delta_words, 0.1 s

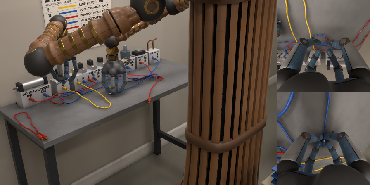R -163 749 1771, 0 100 1, -5 1 -100, 21, tips 0 -18 178, 19 0 178, 0 23 178, -22 0 178. L -402 618 1639, -3 100 3, -4 3 -100, 33, tips 0 26 179, 26 0 179, 0 -27 179, -27 0 179. Base. Camera 766, -2 40 92, 100 4 0

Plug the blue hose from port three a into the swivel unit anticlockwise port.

R right 1 down 4 near 1 tipaway 0 close 1t500502501i497500501m500501501r499500500 L right 0 open 1t500500500i500500500m500500500r500500500
